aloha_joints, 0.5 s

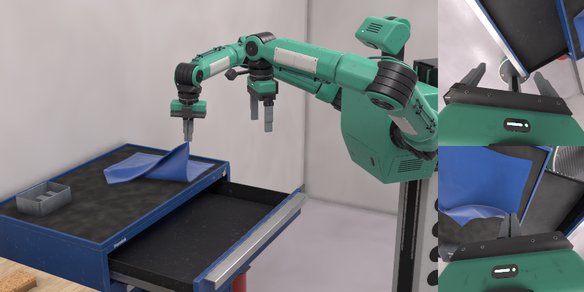R joints 117 22 -112 73 114 -85 155, 700 -135 1098, 5 -1 -100, -94 34 -5, 2. L joints 132 35 -106 93 -56 97 -125, 552 172 1225, 0 0 -100, 0 -100 0, 110. Torso joints 593. Camera 1049 1663 1702, -23 -92 -33, -97 25 -3
[2.303, 0.611, -1.852, 1.625, -0.977, 1.702, -2.173, 1.00, 2.038, 0.388, -1.955, 1.273, 1.994, -1.489, 2.710, 0.02, 0.593]

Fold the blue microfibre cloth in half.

[2.303, 0.612, -1.853, 1.627, -0.978, 1.700, -2.173, 1.00, 2.106, 0.467, -2.095, 1.437, 2.073, -1.400, 3.019, 0.04, 0.594]
